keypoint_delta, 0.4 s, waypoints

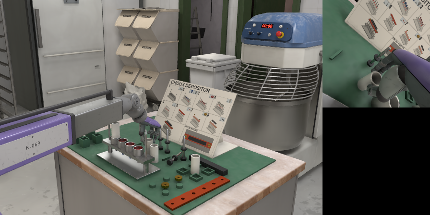R -54 574 1352, 0 100 0, 74 0 67, 27, tips 15 25 122, 24 66 123, 6 67 123, -8 28 64, -17 31 56. Base. Camera 1550, 0 30 95, 100 0 0

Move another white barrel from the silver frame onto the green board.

R500500500497501497504501503t500499500i500501500m500501500r500500499l500500501 B500500500
